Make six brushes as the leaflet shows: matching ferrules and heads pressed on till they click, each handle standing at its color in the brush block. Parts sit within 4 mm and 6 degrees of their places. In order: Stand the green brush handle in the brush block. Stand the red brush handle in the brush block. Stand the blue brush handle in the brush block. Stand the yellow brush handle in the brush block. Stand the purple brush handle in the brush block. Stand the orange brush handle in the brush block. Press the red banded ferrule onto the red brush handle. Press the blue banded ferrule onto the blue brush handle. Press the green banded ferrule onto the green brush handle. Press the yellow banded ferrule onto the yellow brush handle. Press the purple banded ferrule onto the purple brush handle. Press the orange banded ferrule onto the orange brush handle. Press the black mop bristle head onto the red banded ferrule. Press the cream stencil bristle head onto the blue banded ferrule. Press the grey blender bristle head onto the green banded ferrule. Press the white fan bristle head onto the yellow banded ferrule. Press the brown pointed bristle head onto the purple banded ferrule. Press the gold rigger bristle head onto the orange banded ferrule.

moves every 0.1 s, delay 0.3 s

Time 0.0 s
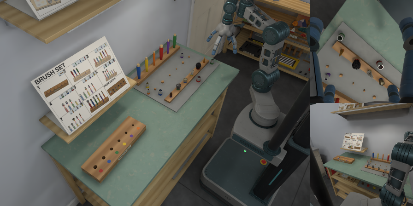C550 R602741575500600500437500423160t500407658i593500658m500593658r407500658e649684524

hold
R500497500
R500491500e500491500
R500482500e500482500
R501474500e499477499
R500472500e498477497
R499473500e498477498
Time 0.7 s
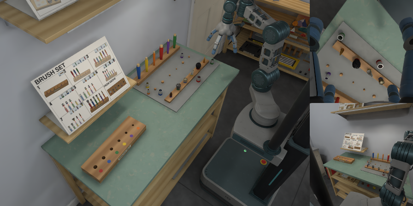C550 R602737575500600500437500423160t500407658i593500658m500593658r407500658e649681524

R499476500e500478500
R500481500e502479504
R500489500
Re502495503
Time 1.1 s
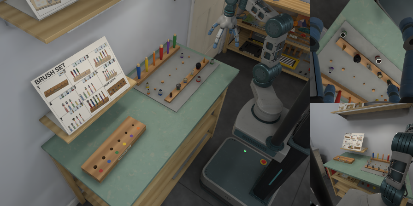C550 R601726575500600500437500423160t500407658i593500658m500593658r407500658e649670523

hold
hold
hold
hold
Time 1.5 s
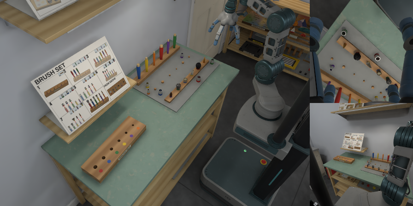C550 R601723575500600500437500423160t500407658i593500658m500593658r407500658e649667524

hold
hold
Re504500498
Rt500501500i499500500m500499500r501500500
R499500501t500512500i488500500m500488500r512500500
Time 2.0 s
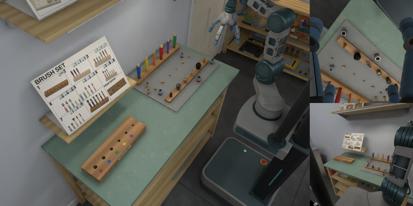C550 R601723575500600500437500423160t500407658i593500658m500593658r407500658e649667524

R495500503501501501500
R490503507502501502500t500511499i489500499m500489499r511500499
R485504512503502503500t500510499i490500499m500490499r510500499
R477506518505503504500t500512500i489500500m500489500r511500500e490503507
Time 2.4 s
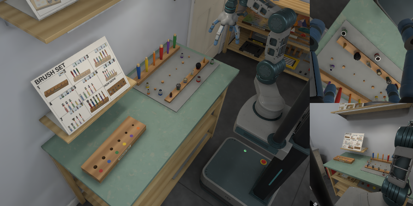C550 R600723575499600500436500423149t500416658i585500658m500585658r416500658e650667524

R470507521507503505500t500513500i488500500m500488500r512500500
R468507524507504506500t500513500i488500500m500488500r512500500
R467508526507504506500t500512500i488500500m500488500r512500500
R467510527507504506500t500512500i488500500m500488500r512500500
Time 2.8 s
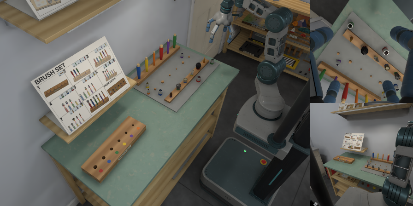C550 R591726582494600506433500425123t500430657i572500658m500572658r428500658e646668527

R467509526508504507500t500512500i488500500m500488500r512500500
R468509526508504507500t500512500i488500500m500488500r512500500
R467508526508504507500t500512500i488500500m500488500r512500500
R466508526507504507500t500512500i488500500m500488500r512500500
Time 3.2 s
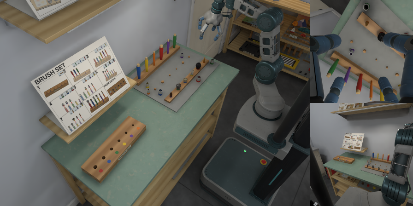C550 R577730593486598516429501430094t500445657i559500658m500559658r442500658e637671532

R466508526507504507500t500512500i488500500m500488500r512500500
R467509525508504507500t500505500i488500500m500488500r512500500
R467510524508505507500t500505500i494500500m500494500r506500500
R468513522507504506500i494500500m500494500r506500500
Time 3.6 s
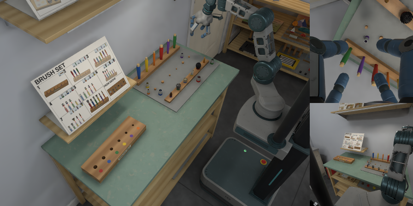C550 R563733605478594526425501434066t500460657i545500658m500545658r455500658e628674537

R470517522505503505500t500504499i495500498m500495498r505500498
R473520521504502504500t500510497i484500495m500484495r516500495
R477521519t500504499i494500498m500494498r506500498
R482520515t500507498i489500497m500489497r511500497
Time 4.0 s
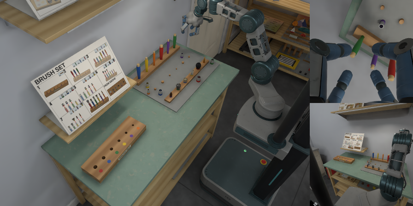C550 R549739615473590535421500438052t500465657i536500657m500536657r464500657e619679542

R486518513t500495502i507500503m500507503r493500503
R490513510i507500503m500507503r493500503
R493508506t500494502
R496504502
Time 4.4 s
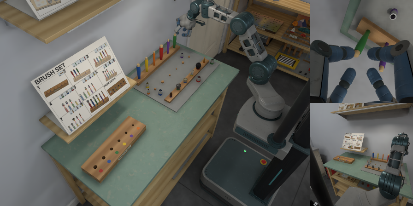C550 R541748621471588537421500439036t500471656i527500655m500527655r473500655e611686547

R498502500
hold
hold
Rt500501500i499500500m500499500r501500500
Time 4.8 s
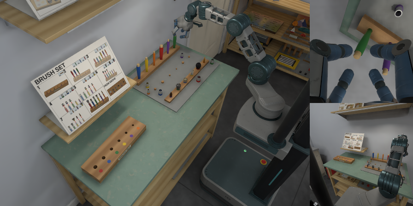C550 R539750623471588537421500439049t500466657i534500657m500534657r466500657e609688548

R500501501t500502499i496500499m500496499r504500499
R499504502t500508497i488500496m500488496r512500496
R498507504t500503499i495500498m500495498r505500498
R497511506t500508497i487500495m500487495r513500495
R496515508t500499501i500500501m500500501r500500501
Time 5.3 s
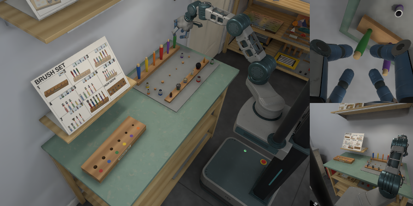C550 R539751623471588537421500439043t500468656i531500657m500531657r469500657e609688548

R496519509t500505498i491500497m500491497r509500497
R495518508t500497502i504500502m500504502r496500502
R495516507t500497502i507500503m500507503r493500503
R496516505r490500504
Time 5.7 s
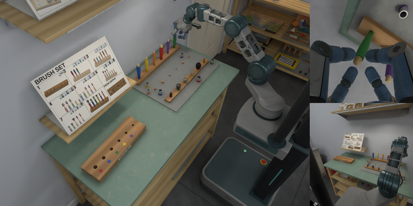C550 R537757627471588537421500439031t500473655i523500654m500523654r477500654e606692551

R497518504r493500503
R498517503r497500503
R498513503r501500501
R500501501r502500500
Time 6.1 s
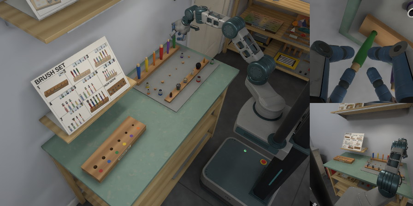C550 R536761629470587538421500439040t500470657i529500657m500529657r467500657e604695553

hold
Rr502500499
hold
hold
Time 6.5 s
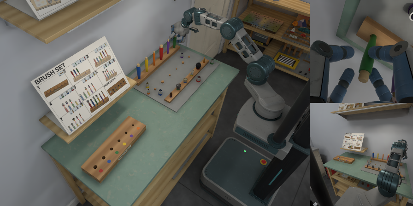C550 R535764630471588537421500439041t500470657i530500657m500530657r468500658e603697554

R500500499
R500500498
R501500496
R501500495
R501501496
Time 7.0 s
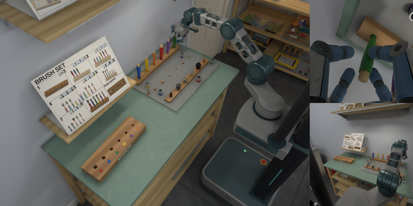C550 R535764630471588537421500439041t500470657i530500657m500530657r469500657e603697553

R500501497
hold
hold
hold
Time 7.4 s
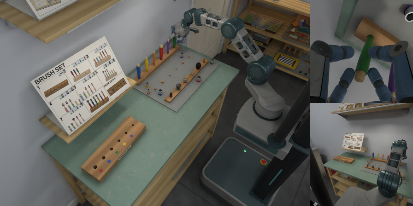C550 R535765628471588537421500439041t500470657i530500657m500530657r469500657e604696552

Rt500506502m500496501
Rm500492498
Rt500507501m500492498
Rt500510498m500491497
Rt500512497m500492498
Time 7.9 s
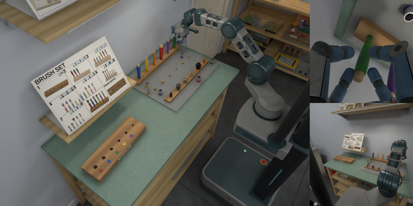C550 R535765628471588537421500439034t500474659i530500657m500527658r469500657e604696552

Rt500512497m500493498
Rt500511497m500493498
Rt500512496m500492497
Rt500512495m500491496
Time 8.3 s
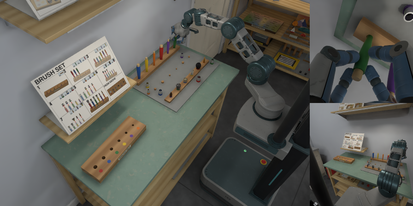C550 R535765628471588537421500439017t500484657i530500657m500520656r469500657e604696552

Rm500490495
Rt500509495m500488495
hold
hold
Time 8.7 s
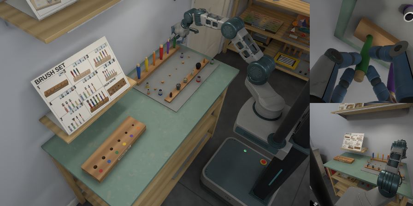C550 R535765628471588537421500439015t500488657i530500657m500522657r469500657e604696552

R500499500
R500496499
R500491498
R500487498e502499499
R500484498
R501483498
R500484498
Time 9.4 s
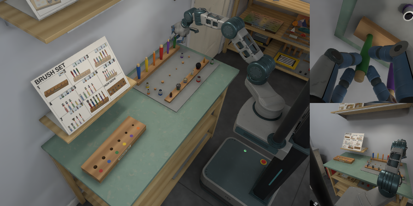C550 R535762627471588537421500439015t500488657i530500657m500523657r469500657e605695552

R500487499
R501491499
R500495499
R500498499
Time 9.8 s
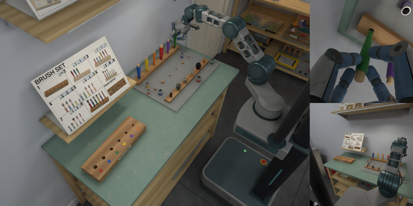C550 R535755626471588537421500439015t500488657i530500657m500523657r469500657e605693551

hold
hold
R502498497499500500500
R504496494
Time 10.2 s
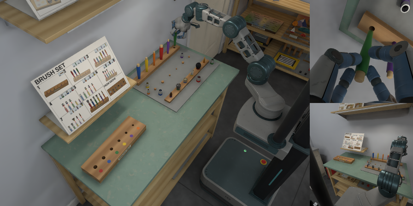C550 R535753626471588537421500439015t500488657i530500657m500523657r469500657e605693550

R507493488498499500500
R510489481497498500500
R516485474495497500500
R518482468494497500500
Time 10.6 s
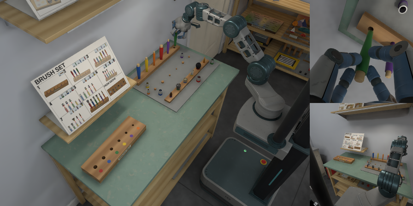C550 R537752624471588536421499439015t500488657i530500657m500523657r469500657e607690549

R515483465494497500500
R508487462495496499500
R500492460497495499500
R493495459498495500500
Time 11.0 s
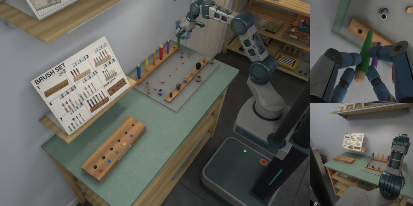C550 R543746612469591530423495436015t500488657i530500657m500523657r469500657e617681543

R487497459499495500500
R484499459499494499500
R483499459499494499500
R484499459500495500500
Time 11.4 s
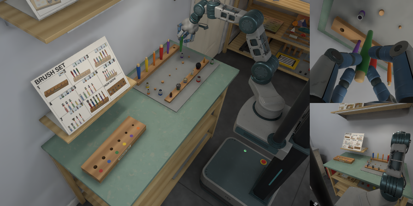C550 R543743595468591524428493431015t500488657i530500657m500523657r469500657e621676535

R485500459500495500500e500498486
R484500458499494500500
R484499458499494500500
R484498457500494500500
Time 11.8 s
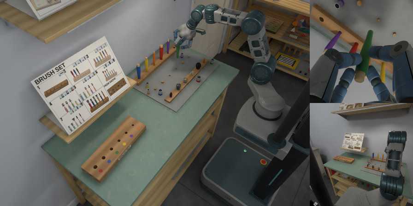C550 R536743578466592522433493426015t500488657i530500657m500523657r469500657e620674528

R484498457500494500500
R485499459500495500500
R485499459499495499500
R484499458499494499500
